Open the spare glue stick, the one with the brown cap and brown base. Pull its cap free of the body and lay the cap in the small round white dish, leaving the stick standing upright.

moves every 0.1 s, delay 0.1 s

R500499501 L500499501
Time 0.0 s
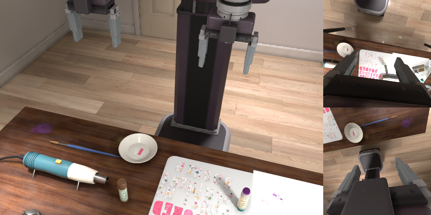C541 R461586413500600500404500529094e474480460 L537595397500600500596500471094e555480431

R501500499499499500500 L498500499499497501500
R502501495499498499500 L494503496498492502500
R502503490498496498500 L488506492497486504500
R502504486496495498500 L483509487495480507500
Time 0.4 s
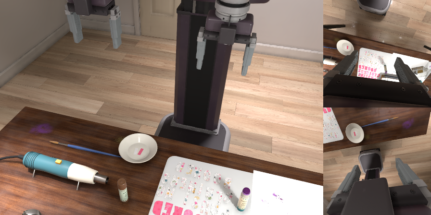C541 R461587410502600499403502526094e474481458 L534596394497600497598502482094e554481430

R503506482495493497500 L480511485495476509500
R504508478494492496500 L478512483495473510500
R505509474493491496500 L477513483496472511500
R506510471492490496500 L476513482496472512497
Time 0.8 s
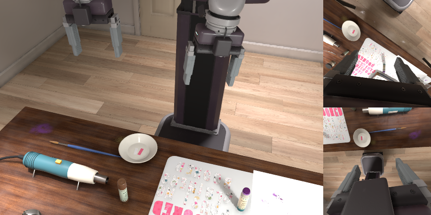C541 R463591401507599491401508514094e472485454 L525602387486598488597516520094e550486427

R506510470492489497500 L477512483497473513500
R506510470492489497491 L477513483498473514494
R507510471491490497500 L477513483498474514500
R507511472491490497488 L477514483499474515494
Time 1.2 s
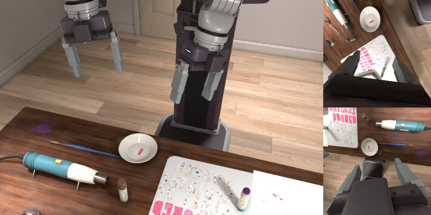C541 R465596387514597482401514497085e471493448 L515608379475594477577533555085e548495425

R506512472491490497500 L478513483500475516500
R506513472490489497492 L478513483501475516493
R506514472490489497500 L479514484502475517500
R506515473489490498492 L479515484502475518494
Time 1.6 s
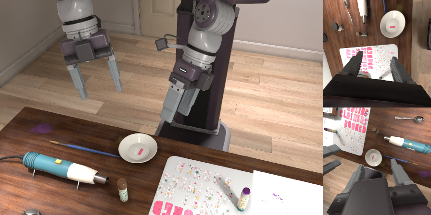C541 R467601377521594474403516482069e470500443 L507614373466589469547545576072e547505426

R506516474489490498500 L480515485502476519500
R506517476489490498492 L481515486503477519494
R506519477489489499500 L482517487504478520500
R506519478488490499492 L483517487505479520494
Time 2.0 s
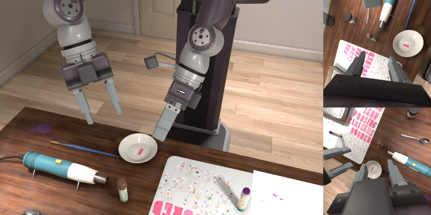C541 R470609365528589465408515465053e468512438 L498621366456580459505547588060e548522429

R506521479487490499500 L484518488506479521500
R505522481487490499496e498520498 L485518489506479522494e502544506
R505522485488491500500e496511492 L486519491506480522500e500541503
R504522489489492500500e496509489 L488519491507481522500e498538499
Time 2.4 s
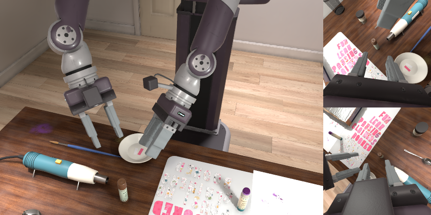C541 R472618357535582455414509449041e467525435 L491630360447570452464533587048e549540431

R504519491491493500500e495509492 L490519491507482522500e497534496
R503516494492494500500 L492519493507484521500
R503513497494496500500 L495516495506488517500e496524493
R502509498495497500500e499511501 L497511498504492513500e495514492
